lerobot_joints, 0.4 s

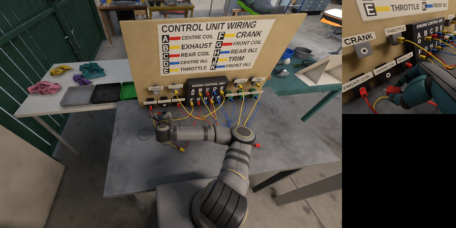R joints 47 96 82 127 18 -89 -20, 537 134 106, 69 45 -57, 54 -84 -1, 3, tips 13 29 104, 14 51 105, 6 38 53. Torso joints 587. Base. Head -8 49. Camera 17 148 706, 65 -9 -75, -14 -99 0
{"j1.pos": 46.9, "j2.pos": 96.2, "j3.pos": 81.7, "j4.pos": 126.8, "j5.pos": 17.7, "j6.pos": -88.9, "j7.pos": -19.7, "grip.pos": 4, "thumb_x.pos": 12.8, "thumb_y.pos": 28.7, "thumb_z.pos": 104.1, "index_x.pos": 14.0, "index_y.pos": 50.6, "index_z.pos": 104.7, "middle_x.pos": 5.7, "middle_y.pos": 37.9, "middle_z.pos": 52.7, "t1.pos": 587.0, "forward.pos": 0.0, "left.pos": 0.0, "turn_left.pos": 0.0, "pan.pos": -8.1, "tilt.pos": 49.0}

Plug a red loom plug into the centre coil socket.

{"j1.pos": 33.1, "j2.pos": 98.5, "j3.pos": 83.1, "j4.pos": 110.7, "j5.pos": 19.4, "j6.pos": -107.2, "j7.pos": -9.9, "grip.pos": 0, "thumb_x.pos": 15.7, "thumb_y.pos": 43.7, "thumb_z.pos": 99.1, "index_x.pos": 15.9, "index_y.pos": 36.4, "index_z.pos": 99.1, "middle_x.pos": 5.7, "middle_y.pos": 38.0, "middle_z.pos": 52.7, "t1.pos": 587.3, "forward.pos": 0.0, "left.pos": 0.0, "turn_left.pos": 0.0, "pan.pos": -8.1, "tilt.pos": 49.0}
